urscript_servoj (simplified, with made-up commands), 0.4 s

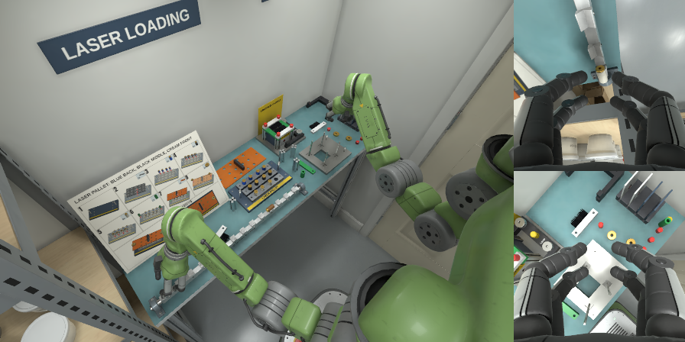R joints 18 1 76 48 125 121 -108, 594 -424 165, 35 -36 -87, -72 -70 0, 30, tips 19 -23 146, 18 23 147, -18 23 146, -18 -23 147. L joints 18 6 38 86 81 164 61, 488 426 87, 4 40 -91, -98 21 5, 30, tips 18 23 146, 18 -23 146, -18 -23 147, -18 23 146. Torso joints 688. Base. Camera 151 381 874, 48 -40 -78, -64 -77 0
right: servoj([0.3101, 0.0171, 1.3305, 0.8296, 2.1824, 2.1053, -1.8931])
right: rq_move(195)
right: set_thumb([0.019, -0.023, 0.146])
right: set_index([0.018, 0.023, 0.147])
right: set_middle([-0.018, 0.023, 0.146])
right: set_ring([-0.018, -0.023, 0.147])
left: servoj([0.3107, 0.0997, 0.6707, 1.5055, 1.4138, 2.8585, 1.0636])
left: rq_move(195)
left: set_thumb([0.018, 0.023, 0.146])
left: set_index([0.018, -0.023, 0.146])
left: set_middle([-0.018, -0.023, 0.147])
left: set_ring([-0.018, 0.023, 0.146])
set_torso([0.688])
set_base([0.000, 0.000, 0.0000])

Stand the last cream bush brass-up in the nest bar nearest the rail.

right: servoj([0.3106, 0.0158, 1.3314, 0.8305, 2.1826, 2.1058, -1.8936])
right: set_middle([-0.018, 0.023, 0.147])
right: set_ring([-0.018, -0.024, 0.147])
left: servoj([0.2544, 0.1917, 0.3618, 1.6303, 1.4575, 2.7228, 1.4850])
left: rq_move(196)
left: set_thumb([0.018, 0.022, 0.147])
set_base([0.000, 0.000, 0.0001])
